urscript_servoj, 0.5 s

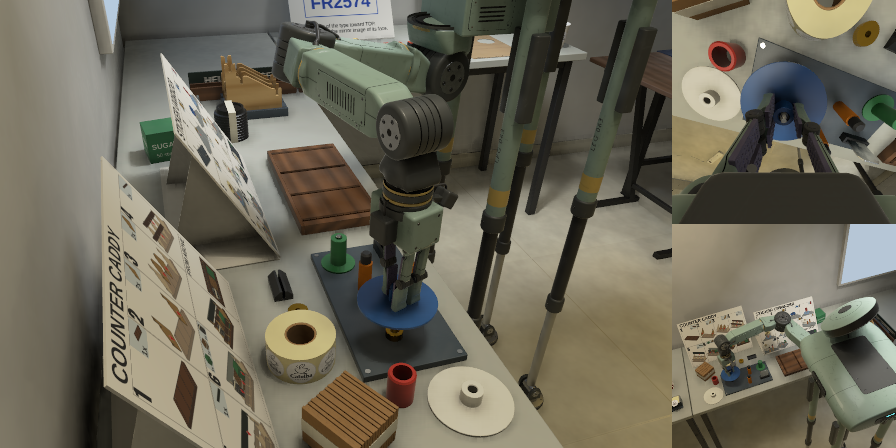R joints -19 105 -91 84 -74 91 -96, 490 505 104, 0 0 -100, 34 -94 0, 23. Torso joints 580. Base. Camera 748 1069 612, -23 -80 -55, -96 27 2
servoj([-0.3378, 1.8397, -1.5799, 1.4694, -1.2990, 1.5922, -1.6759])
rq_move(206)
set_torso([0.580])
set_base([0.000, 0.000, 0.0000])

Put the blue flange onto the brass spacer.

servoj([-0.3333, 1.7740, -1.6369, 1.5061, -1.3598, 1.5218, -1.6563])
rq_move(226)
set_base([0.000, 0.000, -0.0001])
